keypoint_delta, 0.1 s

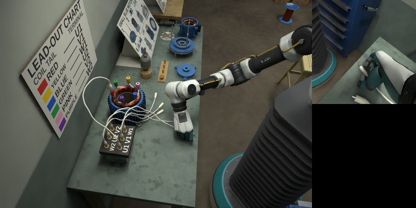R 148 914 582, 21 98 -1, 11 -3 -99, 16, tips 17 24 106, 17 66 108, 6 44 73, -10 40 64, -21 39 59. Base. Camera 911, 0 77 64, 100 0 0

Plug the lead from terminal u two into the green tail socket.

R500489500499500503500500494t500501500i500501500m500500501r500500501l500500500 B500500500
